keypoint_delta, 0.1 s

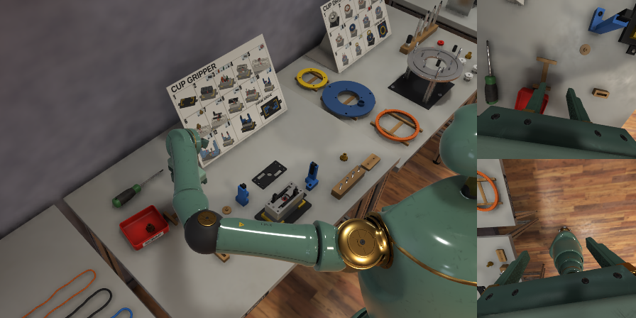R 756 951 880, 0 100 0, 82 0 -57, 110. L -145 1061 774, -1 100 0, 71 1 -70, 40. Base. Camera 1184, 0 76 65, 100 0 0

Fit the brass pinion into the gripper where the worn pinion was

R500500500500501500500501500 L551499523501500501502501501 B500500500
